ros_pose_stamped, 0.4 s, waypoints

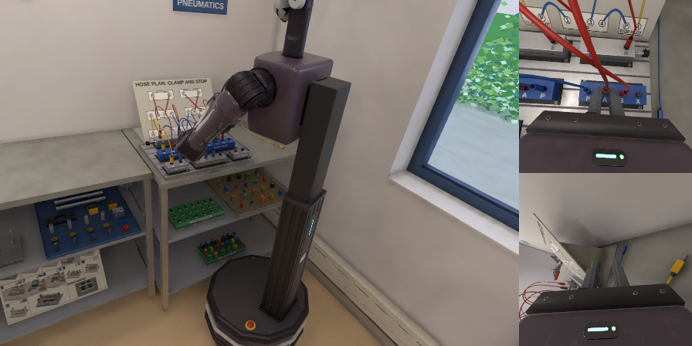R 599 -459 955, 79 52 -32, 14 -66 -74, 25. L 437 -105 947, 54 -21 -82, -36 -93 0, 12. Base. Camera -481 1031 1612, 43 -75 -51, -82 -56 14
right_pose: {position: {x: 0.5993, y: -0.4588, z: 0.9553}, orientation: {x: -0.804, y: 0.126, z: -0.429, w: 0.393}}
right_gripper: {position: 0.0250}
left_pose: {position: {x: 0.4373, y: -0.1047, z: 0.9470}, orientation: {x: 0.937, y: -0.176, z: 0.297, w: 0.056}}
left_gripper: {position: 0.0123}
base: {forward: 0.0000, left: 0.0000, turn_left: 0.000}

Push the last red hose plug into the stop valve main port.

right_pose: {position: {x: 0.6297, y: -0.4568, z: 0.9366}, orientation: {x: -0.844, y: 0.103, z: -0.492, w: 0.187}}
right_gripper: {position: 0.0256}
left_pose: {position: {x: 0.4371, y: -0.1049, z: 0.9471}, orientation: {x: 0.937, y: -0.176, z: 0.297, w: 0.056}}
left_gripper: {position: 0.0001}
